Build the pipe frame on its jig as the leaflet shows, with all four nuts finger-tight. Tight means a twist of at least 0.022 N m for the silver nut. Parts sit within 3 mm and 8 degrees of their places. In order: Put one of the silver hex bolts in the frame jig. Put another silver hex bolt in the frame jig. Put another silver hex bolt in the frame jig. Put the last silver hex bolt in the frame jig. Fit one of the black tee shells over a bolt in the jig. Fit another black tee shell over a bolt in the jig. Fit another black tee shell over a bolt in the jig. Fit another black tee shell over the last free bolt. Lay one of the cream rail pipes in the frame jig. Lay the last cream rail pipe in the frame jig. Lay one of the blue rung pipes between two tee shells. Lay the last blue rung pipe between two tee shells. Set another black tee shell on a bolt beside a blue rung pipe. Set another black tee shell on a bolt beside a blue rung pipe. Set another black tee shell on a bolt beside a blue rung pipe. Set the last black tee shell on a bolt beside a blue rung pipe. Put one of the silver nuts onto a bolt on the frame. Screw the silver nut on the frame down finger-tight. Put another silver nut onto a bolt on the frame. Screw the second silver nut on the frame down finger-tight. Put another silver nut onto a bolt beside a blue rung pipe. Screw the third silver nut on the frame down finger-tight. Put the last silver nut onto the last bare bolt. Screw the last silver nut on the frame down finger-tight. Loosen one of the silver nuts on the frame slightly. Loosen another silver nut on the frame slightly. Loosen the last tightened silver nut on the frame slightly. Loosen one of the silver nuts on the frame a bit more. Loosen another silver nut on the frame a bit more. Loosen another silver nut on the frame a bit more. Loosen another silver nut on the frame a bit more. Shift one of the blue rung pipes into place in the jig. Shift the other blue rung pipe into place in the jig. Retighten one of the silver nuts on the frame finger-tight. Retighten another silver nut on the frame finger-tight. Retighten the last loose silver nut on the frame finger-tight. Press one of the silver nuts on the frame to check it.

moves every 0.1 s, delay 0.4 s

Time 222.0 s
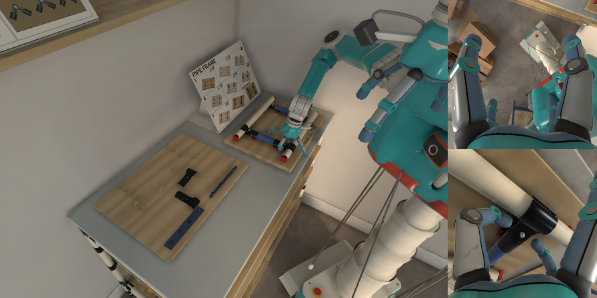C545 R563697453489599504437496423041t500473611i597500608m500527611r403500608e606609504 L562559322500600500453500588126t500573623i573500623m500427623r427500623e620539295

R500473501498500495500
R499469501498500493500
R499474500498500494500
R500482499498500495500
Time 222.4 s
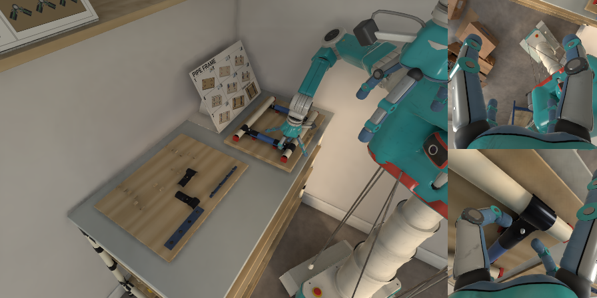C545 R562693453490599503437496423041t500473611i597500608m500527611r403500608e605606504 L562559322500600500453500588126t500573623i573500623m500427623r427500623e620539295

R501491500
hold
hold
R500498500
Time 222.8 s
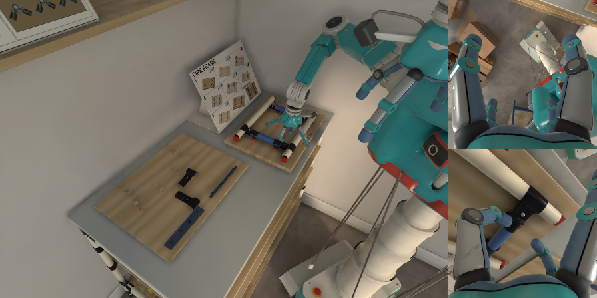C545 R562682453499600500436500423041t500473611i597500608m500527611r404500608e603596504 L562559322500600500453500588126t500573623i573500623m500427623r427500623e620539295

R498498499
R488497494
R477496488
R469495484500499500500e462494488
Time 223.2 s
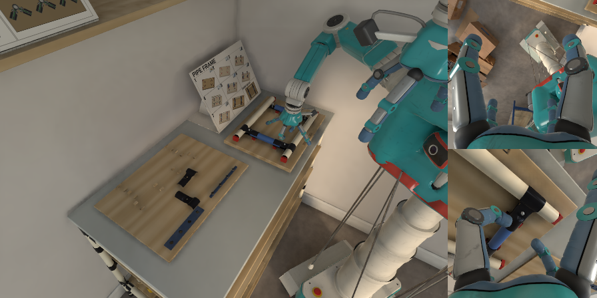C545 R562682453500600500436500423041t500473611i597500608m500527611r404500608e603596504 L562559322500600500453500588126t500573623i573500623m500427623r427500623e620539295

R465495482e465504487 Le500501500
R462494481e476532489
R457494478e477550485
R452495475500499500500e469547477
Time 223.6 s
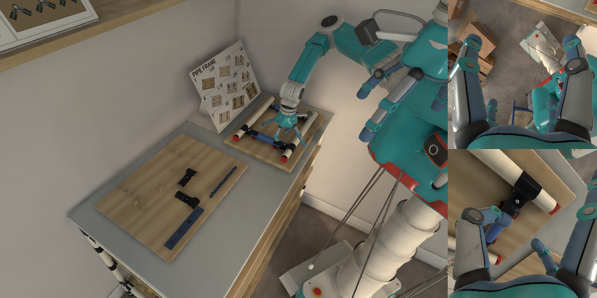C545 R556681450500600500437500423041t500473611i597500608m500527611r404500608e597596502 L562559322500600500453500588126t500573623i573500623m500427623r427500623e620539295

R447496472500498501500e463538470
R444497470500498501500
R444498470
R444498471500499501500
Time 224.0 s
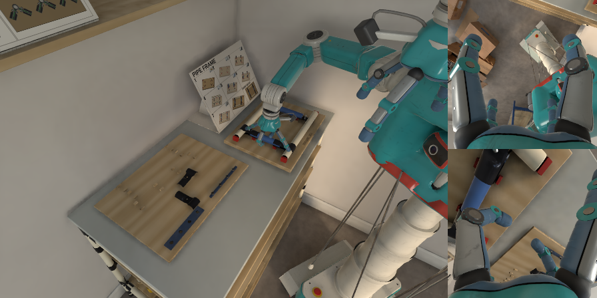C545 R535679439501600500437501422041t500473611i597500608m500527611r404500608e580612493 L563559323500600500453500588126t500573623i573500623m500427623r427500623e620539294

R446499472500499501500
R450500474500499501500
R461501480
R473500487
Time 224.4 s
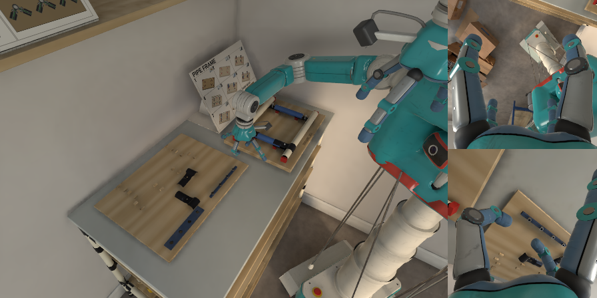C545 R510680425501600500439501421041t500473611i597500608m500527611r404500608e563623475 L562559322500600500453500588126t500573623i573500623m500427623r427500623e620539295

R487499494
hold
R500498501
hold
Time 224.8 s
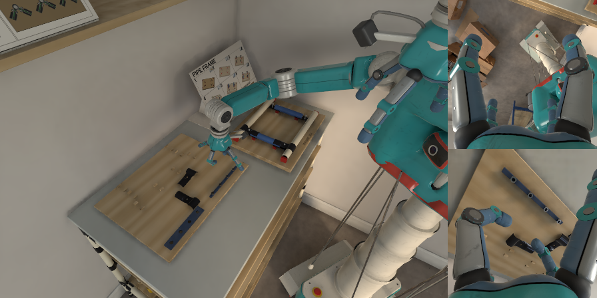C545 R493681416501600501440501420041t500473611i597500608m500527611r404500608e552625458 L562559322500600500453500588126t500573623i573500623m500427623r427500623e620539295

hold
B508500505
B523500514
B537501525
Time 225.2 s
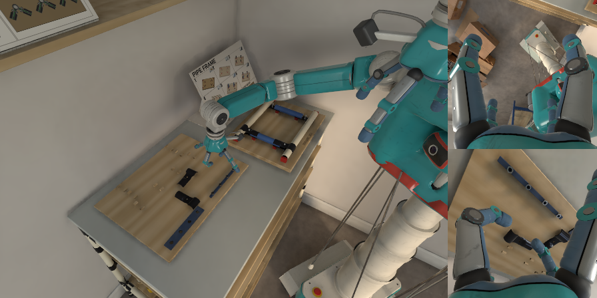C545 R491681415500600500440500420041t500473611i597500608m500527611r404500608e551625457 L562559322500600500453500588126t500573623i573500623m500427623r427500623e620539295

R496501496500499499500 L493501494 B544501531
R498500497 B544501532
B537502526
B524503511
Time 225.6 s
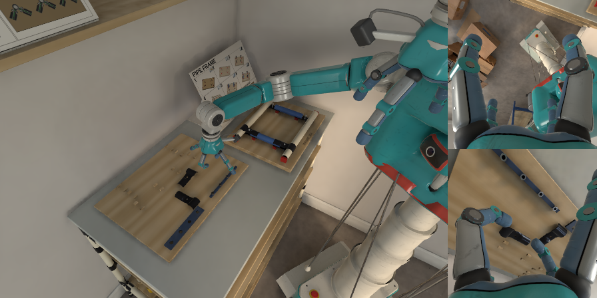C545 R483680406499600500442500418041t500473611i597500608m500527611r404500608e540625449 L556558316500600500451500587126t500573623i573500623m500427623r427500623e614539289

R503497503
R503497504
L504498504
hold
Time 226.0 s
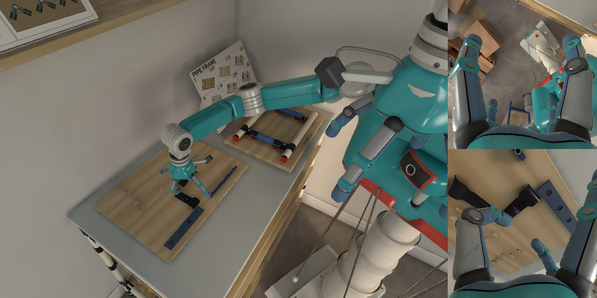C545 R465681384501600500450501413041t500473611i597500608m500527611r404500608e520625432 L545559299501600500444500583126t500573623i573500623m500427623r427500623e607539279

hold
hold
hold
hold
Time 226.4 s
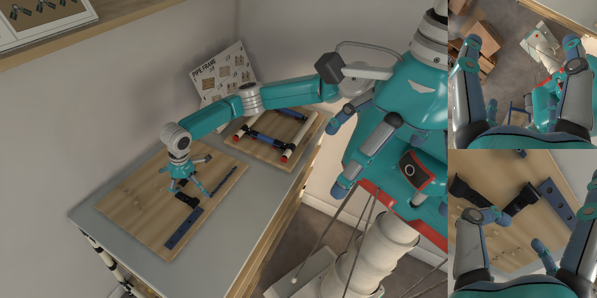C545 R465680386500600500449500414041t500473611i597500608m500527611r404500608e520625433 L545559300500600500444500583126t500573623i573500623m500427623r427500623e606539279

hold
hold
R501510500 L501498501 B500500500
R503520500
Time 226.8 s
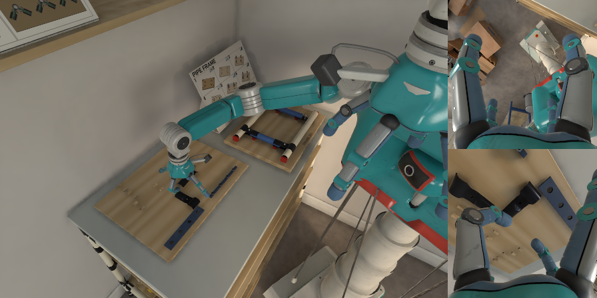C545 R465680386500600500449500414041t500473611i597500608m500527611r404500608e520625433 L546559301500600500445500583126t500573623i573500623m500427623r427500623e605539279

R503523500
R502519500
R501511500
hold
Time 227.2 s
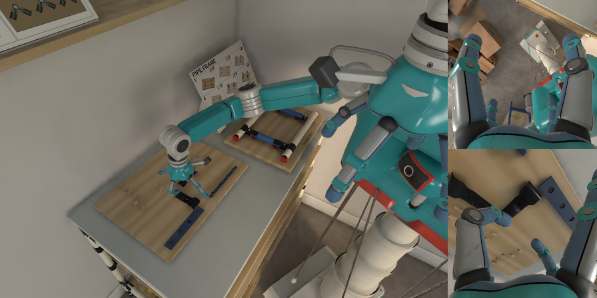C545 R465686386500600500449500414041t500473611i597500608m500527611r404500608e521627432 L545559300500600500445500583126t500573623i573500623m500427623r427500623e605539279

R501498500
hold
R501499501
R501507502500502500500
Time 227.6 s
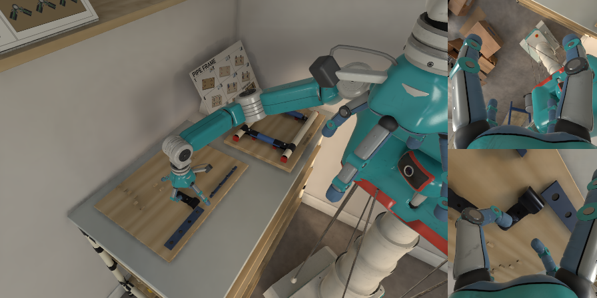C545 R466691386500600500449500414041t500473611i597500608m500527611r404500608e522630431 L545559301500600500445500583126t500573623i573500623m500427623r427500623e605539279

R502516504500504500500
R502522504500503500500
R501524503500502501500
R502520502
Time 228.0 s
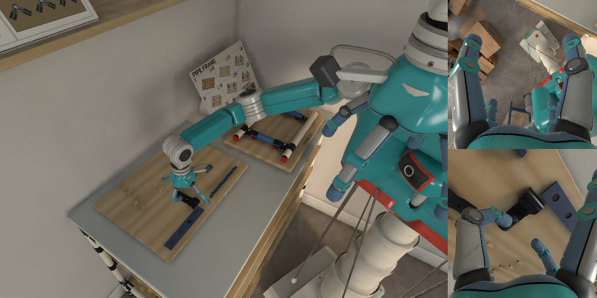C545 R466693386500600500448500415041t500473611i597500608m500527611r404500608e522631431 L545559301500600500445500583126t500573623i573500623m500427623r427500623e605539279

R501513502500501500500
R500506501
hold
R501500500
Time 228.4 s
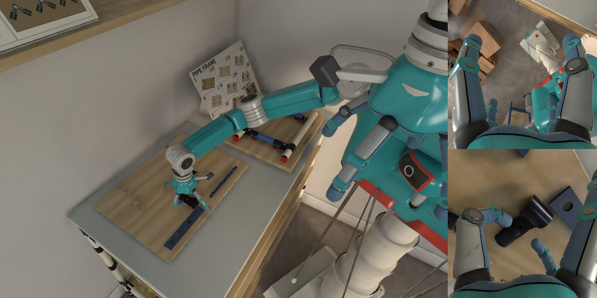C545 R466703387500600500445500417041t500473611i597500608m500527611r404500608e524635429 L545559301500600500445500583126t500573623i573500623m500427623r427500623e605539279

hold
Rt500504500m500496500
Rt500505500
Rm500496500
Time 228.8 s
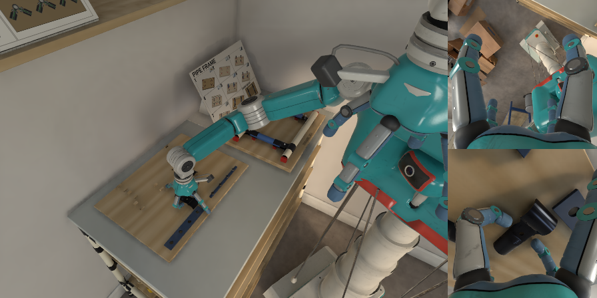C545 R466705387500600500444500417040t500473611i597500608m500527611r404500608e524635429 L545559301500600500445500583126t500573623i573500623m500427623r427500623e605539279

Rt500503501m500496501
Rt500503501m500496501
Rm500496501
Rt500503500m500495500
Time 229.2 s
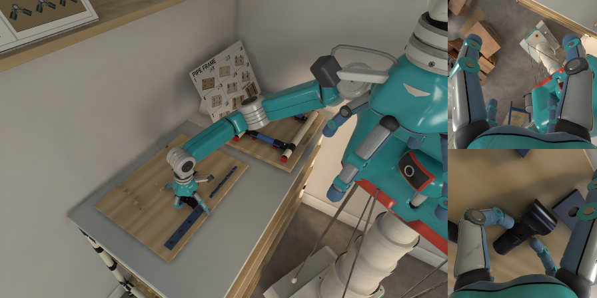C545 R466705387500600500444500417033t500477611i597500608m500523610r404500608e524635429 L545559301500600500445500583126t500573623i573500623m500427623r427500623e605539279

Rt500503500m500495500
Rt500499500m500499500
R501497501t500502498i498500502m500495497r502500501
R501494501i496500504r503500502
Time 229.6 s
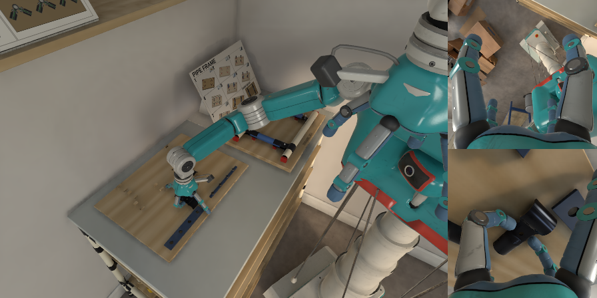C545 R466705387500600500444500417026t500480611i597500608m500519611r404500608e524635429 L545559301500600500445500583126t500573623i573500623m500427623r427500623e605539279

R501489501t500504498m500495497r504500504
R501484500
R501475500r503500503
R501464500m500495498
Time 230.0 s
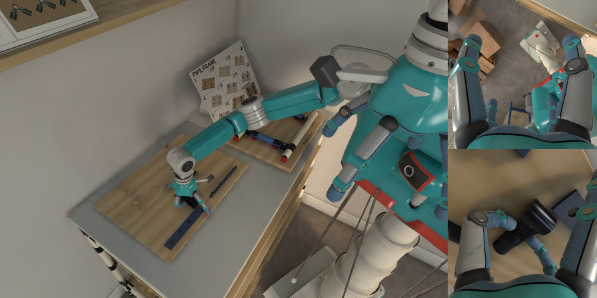C545 R466704388500600500444500417024t500480611i595500609m500518611r406500610e524635429 L545559301500600500445500583126t500573623i573500623m500427623r427500623e605539279

R502459502r501500500
R504461505
R507473510
R509487513m500494497r501500501
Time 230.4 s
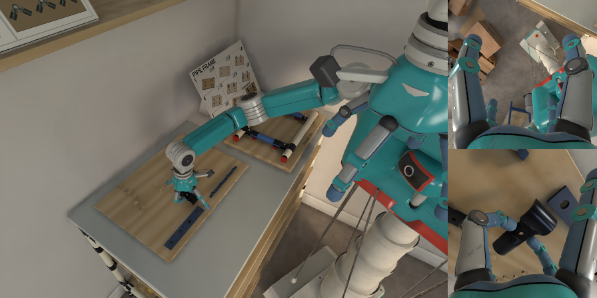C545 R467694388500600500444500417024t500481611i593500612m500518611r408500613e523631433 L545559301500600500445500583126t500573623i573500623m500427623r427500623e605539279

R506495509
R503497503
hold
hold
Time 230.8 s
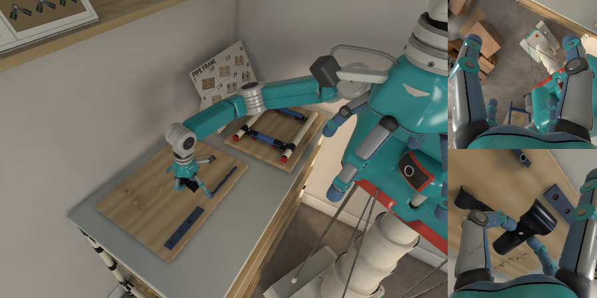C545 R469683391500600500444500417024t500481611i593500612m500518611r409500613e523627439 L545559301500600500445500583126t500573623i573500623m500427623r427500623e605539279

Ri504500496r495500496
Rr494500495
hold
Ri504500496r496500496
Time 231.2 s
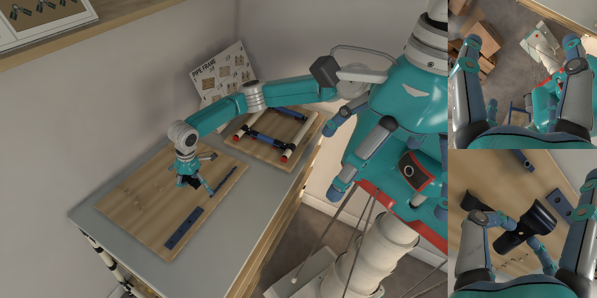C545 R470683392500600500444500417024t500481611i593500612m500517611r410500614e524627440 L545559300500600500445500583126t500573623i573500623m500427623r427500623e605539279

Rr496500496
hold
hold
hold
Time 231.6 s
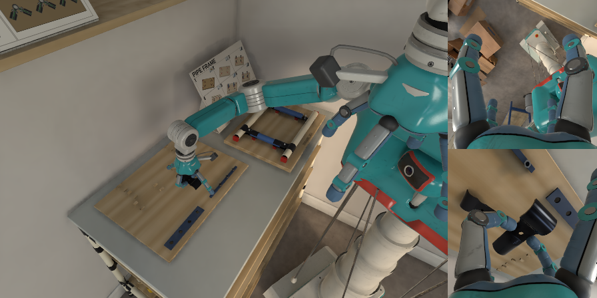C545 R470683392500600500444500417024t500481611i596500608m500517611r405500609e524627440 L545559301500600500445500583126t500573623i573500623m500427623r427500623e605539279

hold
R508497512500507500500
R517496525500516499500
R526494539499525499500
R533493548499531499500
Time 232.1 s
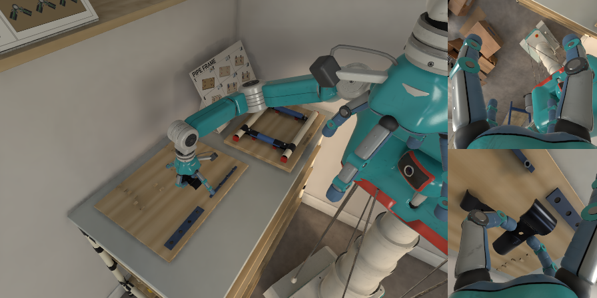C545 R470683392500600500444500417024t500481611i598500606m500517611r402500606e524627440 L545559301500600500445500583126t500573623i573500623m500427623r427500623e605539279

R536493552500534499500
R536493553500536498500e537476546
R536493553500536498500e539472542
R537493553500536498500e543475537
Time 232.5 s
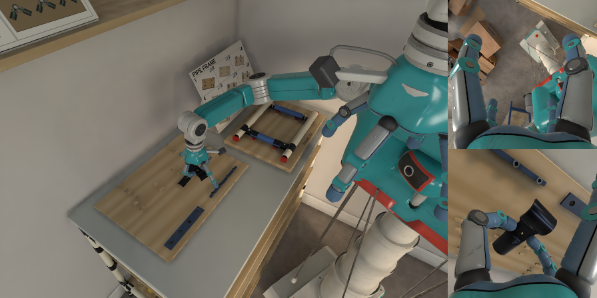C545 R480681408501600499419500441024t500481611i598500606m500517611r402500606e533624457 L545559301500600500445500583126t500573623i573500623m500427623r427500623e605539279

R538494553500536497500
R537495554500536497500
R536496553501536497500
R537497553502536497500
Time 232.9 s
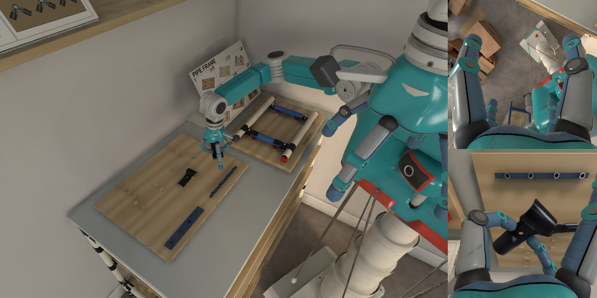C545 R495679431502600498400502493024t500481611i598500606m500517611r402500606e551613476 L545559301501600500445500583126t500573623i573500623m500427623r427500623e605539279

R537498554502535497500
R537499555502535497500e552510507
R536499554502536498500e551523500
R537500553502536497500e546523496
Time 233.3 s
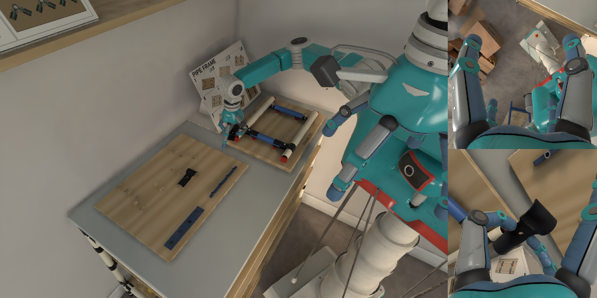C545 R511677455505600496412506546024t500481611i598500606m500517611r402500606e573609486 L545559301501600500445500583126t500573623i573500623m500427623r427500623e605539279

R536502553502535497500e538518494
R536503553502535497500e531517492
R536503553502535496500e525511493
R536503553503535496500e518503496
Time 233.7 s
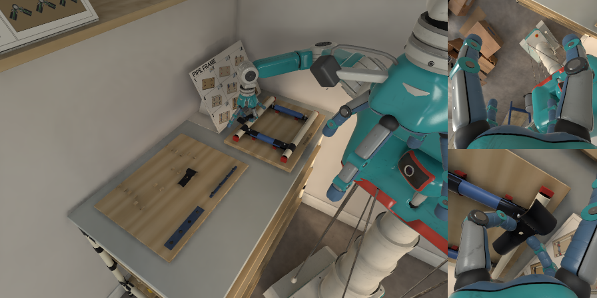C545 R526678479507600495449507586023t500481611i598500606m500517611r402500606e595616488 L545559301500600500445500583126t500573623i573500623m500427623r427500623e605539279

R536504553503535496500e514498498
R536505553503535497500
R533509549503533497500
R529514542503528497500
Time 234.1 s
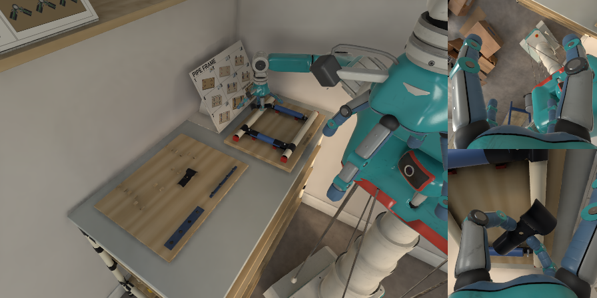C545 R542680503509599494502506600023t500481611i598500606m500517611r402500606e606621485 L545559301500600500445500583126t500573623i573500623m500427623r427500623e605539279

R518519526502517498500
R507520511501507499500
R501512503
hold
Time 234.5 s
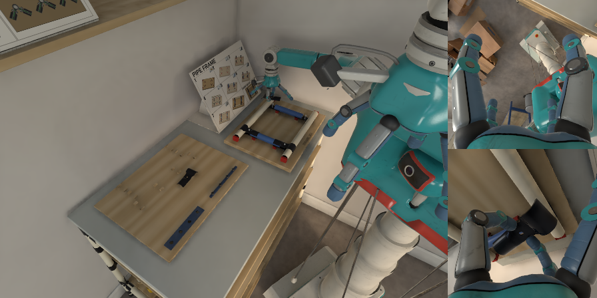C545 R556684525510599493550501587023t500481611i598500606m500517611r402500606e608621485 L545559301500600500445500583126t500573623i573500623m500427623r427500623e605539279

hold
hold
hold
hold
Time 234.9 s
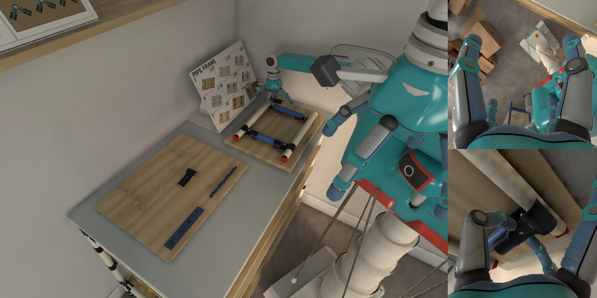C545 R558690528511599493555500583023t500481611i598500606m500517611r402500606e605624484 L545559301500600500445500583126t500573623i573500623m500427623r427500623e605539279

hold
hold
R500499500
hold
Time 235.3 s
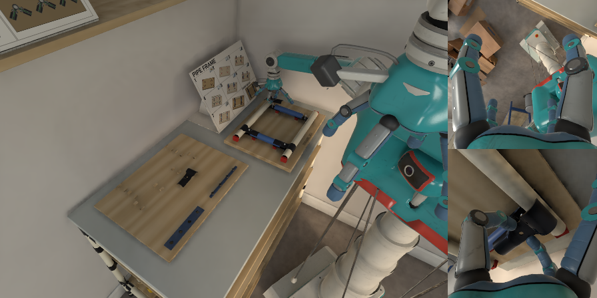C545 R558690528511599493555500583023t500481611i598500606m500517611r402500606e605624484 L545559301500600500445500583126t500573623i573500623m500427623r427500623e605539279

hold
hold
R500506499501501501500
R500513498
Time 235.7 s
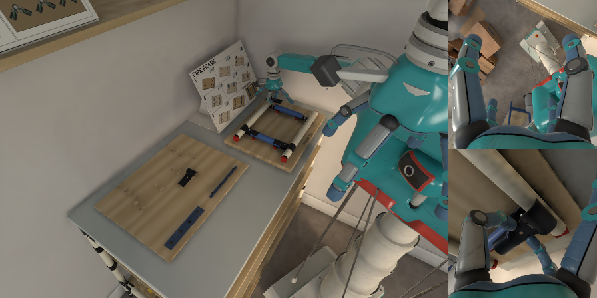C545 R558691528511599493555500584023t500481611i598500606m500517611r402500606e605624484 L545559301500600500445500583126t500573623i573500623m500427623r427500623e605539279

R500513498
R500509499
R501504500
hold
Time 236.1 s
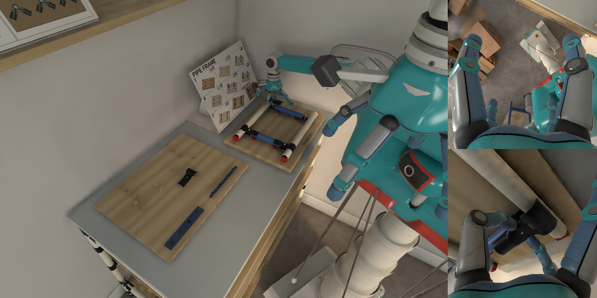C545 R558694527510599494556500583023t500481611i598500606m500517611r402500606e605625483 L545559301500600500445500583126t500573623i573500623m500427623r427500623e605539279

hold
Rt500502499m500496498
Rt500501499m500498499
Rt500499500m500501500
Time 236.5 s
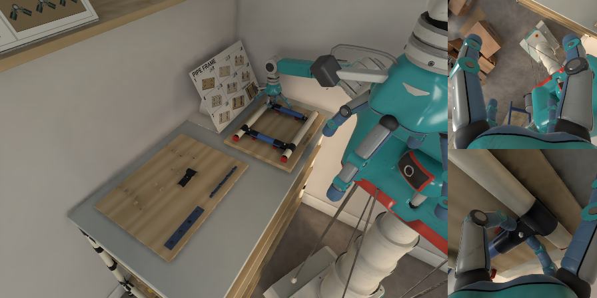C545 R558697527510599494556500583023t500481611i598500606m500517611r402500606e605627483 L545559301500600500445500583126t500573623i573500623m500427623r427500623e605539279

Rt500498500m500502500
Rt500497500m500504500
Rt500495500m500505500
Rt500495500i499500501m500508500r501500501
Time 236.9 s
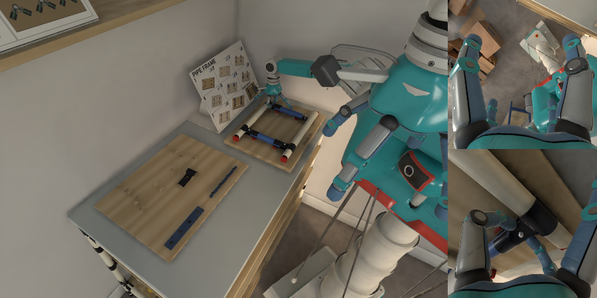C545 R558697527510599494556500583024t500480611i598500606m500518611r402500606e605627483 L545559301500600500445500583126t500573623i573500623m500427623r427500623e605539279

Rt500496500i499500502
Rr502500502
Ri498500502
hold
